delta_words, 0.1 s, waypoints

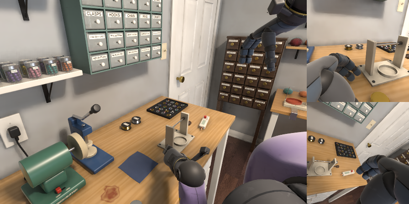R 279 93 470, 0 100 0, -13 0 99, 83, tips 17 -11 104, 26 92 107, 7 92 107. L 99 461 512, 38 71 59, 76 12 -64, 65, tips 17 0 106, 26 -81 107, 7 -81 107. Camera 1377, 0 41 91, 100 0 0

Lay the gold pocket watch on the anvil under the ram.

R left 1 tipaway 0 L right 10 down 9 away 11 tipaway 0 close 1t500500500i500500500m500500500
